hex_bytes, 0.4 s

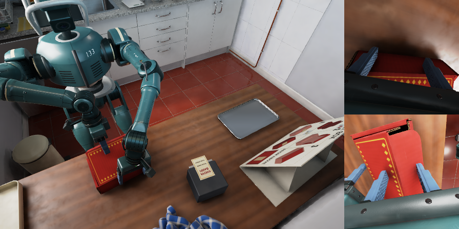R -260 655 416, 12 97 -19, -50 23 84, 56. L -147 727 325, -18 98 -11, -84 -21 -51, 90. Base. Camera 1637, 1 75 66, 100 -1 0

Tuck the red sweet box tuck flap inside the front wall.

7FC7FE8208E77F68008EE7D38088008008008002F1800800800
